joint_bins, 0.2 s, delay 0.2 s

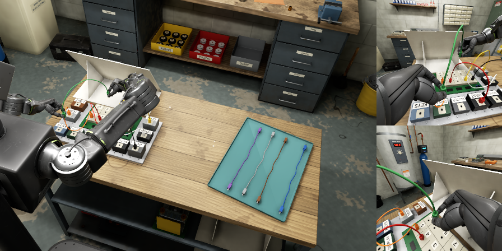R joints 97 19 -135 63 13 31 139, 615 -18 184, -33 58 -74, 87 50 0, 1, tips 13 29 104, 13 49 105, 6 38 53, -9 36 47, -18 35 43. L joints 69 66 -100 134 12 -42 125, 440 113 177, 11 -66 -74, -99 -17 0, 1, tips 13 -30 104, 13 -50 105, 5 -38 53, -8 -36 47, -18 -35 43. Torso joints 845. Base. Camera -357 -635 1214, 65 16 -74, 29 -96 5

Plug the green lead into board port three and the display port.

125 127 129 124 128 129 127 0 128 128 128 128 128 128 128 128 128 128 128 128 128 128 128 125 126 128 126 125 128 129 0 129 128 128 128 128 128 128 128 128 128 127 127 128 128 127 128 128 128 128
